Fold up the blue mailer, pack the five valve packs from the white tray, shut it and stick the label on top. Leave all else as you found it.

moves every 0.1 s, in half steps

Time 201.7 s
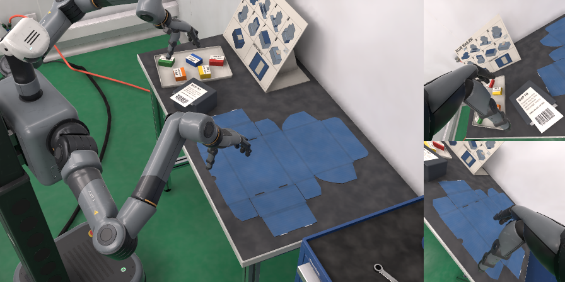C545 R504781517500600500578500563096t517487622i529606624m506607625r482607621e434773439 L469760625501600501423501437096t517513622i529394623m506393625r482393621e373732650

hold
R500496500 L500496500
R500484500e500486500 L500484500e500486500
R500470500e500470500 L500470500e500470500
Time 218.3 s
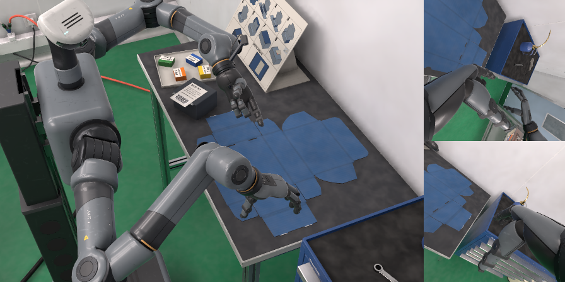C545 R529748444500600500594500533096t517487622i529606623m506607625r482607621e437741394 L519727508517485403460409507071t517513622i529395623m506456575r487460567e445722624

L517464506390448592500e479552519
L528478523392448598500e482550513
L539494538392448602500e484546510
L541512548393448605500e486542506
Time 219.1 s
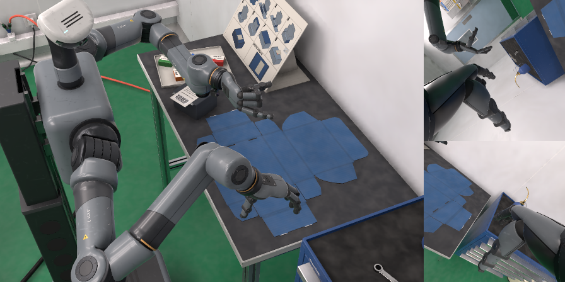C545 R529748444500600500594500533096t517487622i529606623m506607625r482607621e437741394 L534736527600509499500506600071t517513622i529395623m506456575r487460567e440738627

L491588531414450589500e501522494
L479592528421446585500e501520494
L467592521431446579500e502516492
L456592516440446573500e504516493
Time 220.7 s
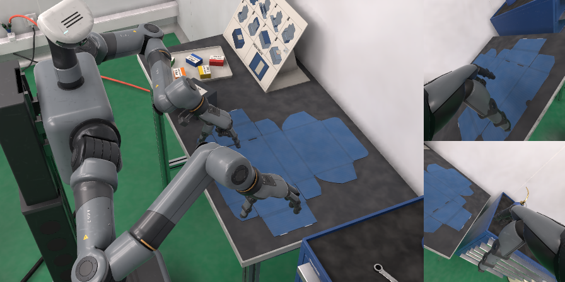C545 R529748444500600500594500533096t517487622i529606623m506607625r482607621e437741394 L501787538501600500400501500071t517513622i529395623m506456575r487460567e441749623

hold
R501506512500492500500t500501500i500499500m500499500r500499500 L499502502t500499500
R502514523500484500500t500502501i500498501m500497500r500497500 L497506501t500497501i500503501
R504522536500476500500t500506502i500497501 L497510501
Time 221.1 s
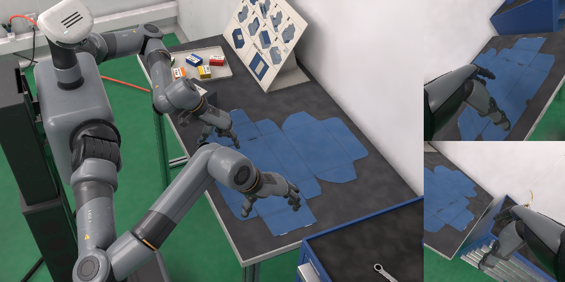C545 R529750448500600500591500541096t517489622i529605624m506605625r482605621e437741394 L500788538501600500400501501069t517511622i529396624m506456575r487460567e441749623

R506526546500470500500t500503501i500497501m500496500r500496500 L496512503t500495501i500505501
R506530550500466500500r500498500 L496512503t500495502i500507502m500500499r500500499
R505532552500466500500t500502500i500497500r500498500 L496512503500498500500t500498500i500504500m500500499r500501500
R506534555501466498500t500504501i500498500r500498500 L495514502t500497501i500503501r500500501
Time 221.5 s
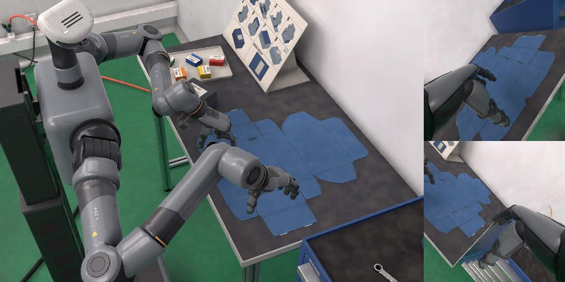C545 R530757459500600499578501563092t517493623i528600625m506602625r482602621e442739395 L499791539501600500400501500061t517507623i528403625m506456574r487460566e440750623

R505534556501466498500t500509502i500496501m500498500r500496500 L495514502t500491502i500507501m500500499r500500499
R506534555502466501500t500502500i500498500m500496500 L496512503t500497500i500501500m500500501r500499500
R507536553502468501500t500506501i500496501m500498500r500496500e531470505 L496512503t500492501i500507501m500500499r500500498
R507536557501466498500t500498499i500500499m500498500r500498500e536464509 L496514503t499503499i500497499m500500501r500500501e495504502
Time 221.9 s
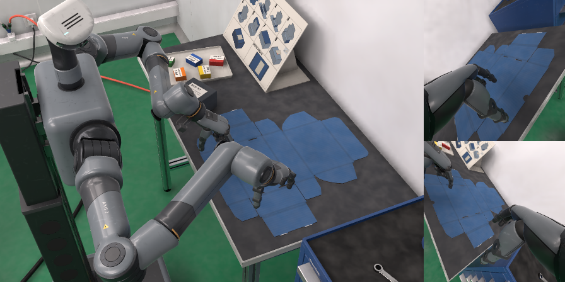C545 R532765471500600499560501580083t517499625i528597625m506599625r483597621e449734396 L498794539501600500400501500051t517500625i528408626m506456574r487460566e438752624

R506538559501466498500t500501499i500497499m500495500r500496500 L496512503t500499499i500501499e495500502
R507536562501466498500 L496512503500498500500t500500499r500500501e495500502
R508540560502466501500t500503500i500498500m500498500r500495500 L494518504i500503499
R510536559503468499500t500515501i499492501m500495500r500497500e557512525 L496514503t500497499i500505498
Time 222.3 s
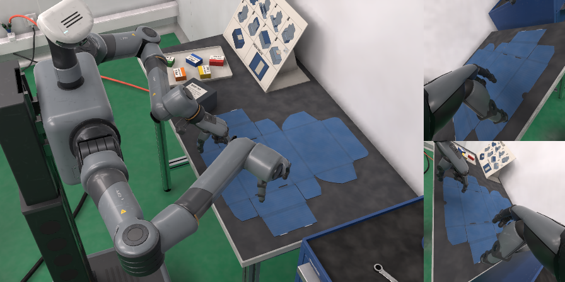C545 R533773484500600499537501593078t517500624i528594625m506595625r483593621e459725400 L497797540501600500400501499051t517500624i528409625m506456575r487460567e437752624

R509538561503468499500t500504500i500495500m500495500r500496500 L496514503t500496497i500505495
R506538568501466498500t500502499m500495500 L497512501t500495496i500504495
R506538572501466498500t500502500i500498500r500496500 L497512501t500493498i500504500
R505538579500466500500t500499500i500498500m500498500r500498500 L496512503t500485499i499513500m500500497r500500497
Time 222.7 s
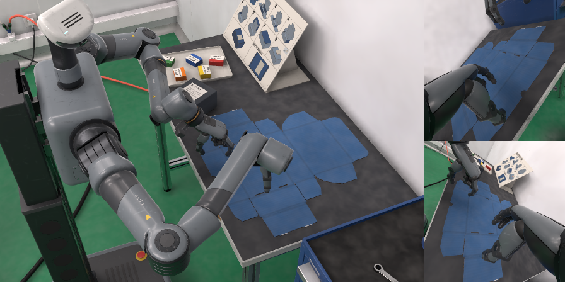C545 R535782499500600500512500599066t517507624i527588625m506590625r484589621e472739408 L497799540501600501400501499040t517492621i527415621m506456575r487460567e436754624

R505538583500466500500t500504500i500496500r500495500 L495512504500498500500t500498495i500504493m500499500r500500499
R507538584501466498500t500513499i499492500m500496500 L495514504t500501493i500500493m500500501r500500501
R505542583501468498500t500502500i500496500m500495500r500496500 L495514502t500504493i501496493r500500502
R504546576500468500500t500501500i500498500m500495500r500497500 L495512502t500499493i500501494
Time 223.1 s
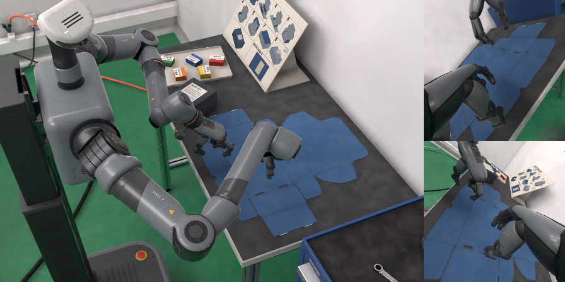C545 R536791517500600500487500599054t517513624i527582625m506585625r484585621e485750423 L496802541501600501400501498036t517490614i527419614m506456575r487460567e435755624

R506552564500468500500t500501500i500498500m500499500r500496500 L495512502t500496494i500504495
R506560546501470498500t500509499i500495500m500499500 L496512503t500495495i500504497
R506566528501474498500t500499500i500499500 L496512503498498499500t500497500m500500499r500500499
R504560513500482500500t500498500m500497500 L497510501t500491499i499508497m500500497r500500497
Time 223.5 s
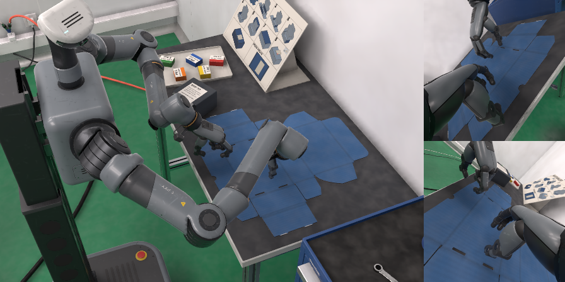C545 R537805526500600499466501594050t517515624i527580625m506584625r484581621e491757437 L495805541501600500400501497028t517485609i527424609m506456575r487460566e434757625

R501546503500492500500m500497500 L498506499t500499499i500501499m500500499r500500499
R500526500501498498500 L498504499t500495498i499505498m500500499r500500499
Rt500499500 Lt500502499i500498501m500500502r500500502
hold
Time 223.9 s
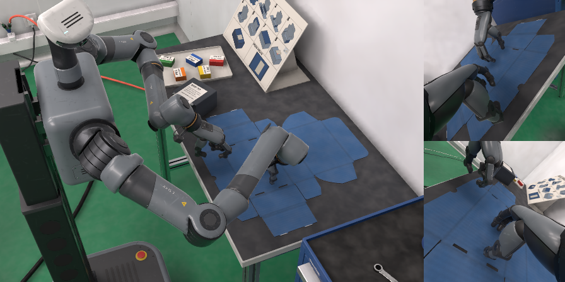C545 R537809526500600500464500593052t517513624i527581625m506581625r484581621e490759439 L495806541501600500400501497023t517481608i526427608m506456574r487460566e433757625

R498498499500500500500
R500500500
R501504498
R500508500
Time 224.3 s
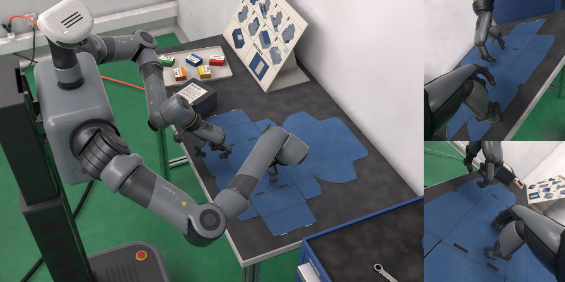C545 R537810526500600500464500593052t517513624i527581625m506581625r484581621e490760439 L495806541501600500400501497025t517482607i526426609m506456575r487460567e433757625

R500512500
R500512500
R500512500
R500510500
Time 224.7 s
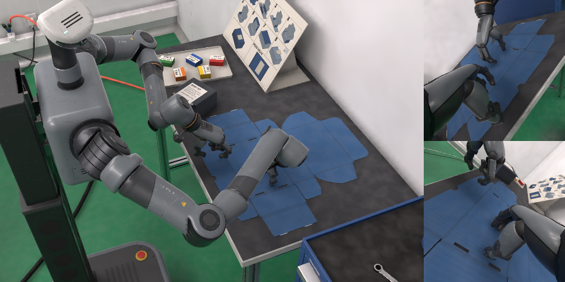C545 R537812526501600500463500593052t517512624i527581625m506581624r484581621e490760439 L495806541501600500400501497025t517482607i526426609m506456575r487460567e433757625

hold
hold
R500512500 L500510500501496498500
L497520501501490494500
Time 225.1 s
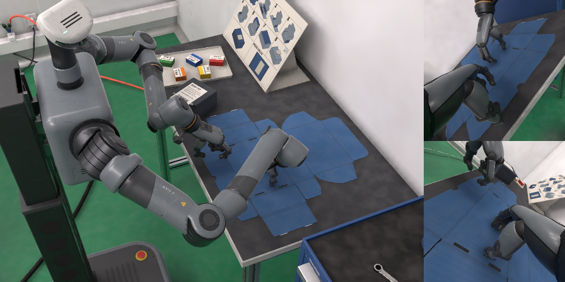C545 R537812526501600500463500593052t517512624i527580625m506581624r484581621e490760440 L494807541503600500400503495025t517482607i526426609m506456575r487460567e433758624

L495530502502484492500
L494536504501480489500e496528487
R501514498 L495534502501482489500e496524487
L497526501502486492500
